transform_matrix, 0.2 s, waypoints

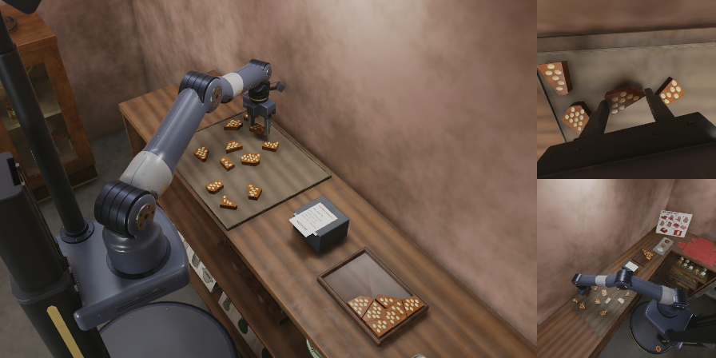R 614 367 50, 0 -1 -100, 33 -94 1, 61. Base. Camera -34 -854 1130, 35 63 -69, 87 -49 0
matrix: 0.942 0.335 -0.004 0.614 0.335 -0.942 -0.007 0.367 -0.007 0.005 -1.000 0.050; gripper: 0.061
base: 0.000 0.000 0.000

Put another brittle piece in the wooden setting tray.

matrix: 0.959 0.282 -0.006 0.614 0.282 -0.959 -0.008 0.359 -0.008 0.006 -1.000 0.075; gripper: 0.057
